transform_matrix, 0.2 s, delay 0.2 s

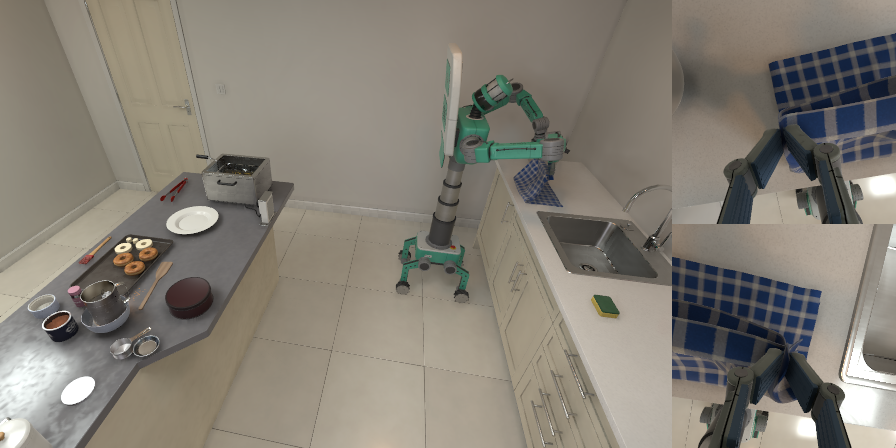R 518 -130 187, 29 0 -96, 0 -100 0, 5. L 518 106 186, 29 0 -96, 0 -100 0, 4. Base. Camera -382 -2172 1107, -15 80 -58, 98 19 1
right matrix: 0.957 0.002 0.292 0.518 0.002 -1.000 -0.003 -0.130 0.292 0.003 -0.957 0.187; gripper: 0.005
left matrix: 0.956 0.004 0.294 0.518 0.003 -1.000 0.003 0.106 0.294 -0.001 -0.956 0.186; gripper: 0.004
base: 0.000 0.000 0.000

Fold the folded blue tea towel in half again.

right matrix: 0.968 0.002 0.252 0.534 0.002 -1.000 -0.001 -0.130 0.252 0.002 -0.968 0.166; gripper: 0.000
left matrix: 0.967 0.004 0.254 0.534 0.003 -1.000 0.004 0.106 0.254 -0.003 -0.967 0.166; gripper: 0.006
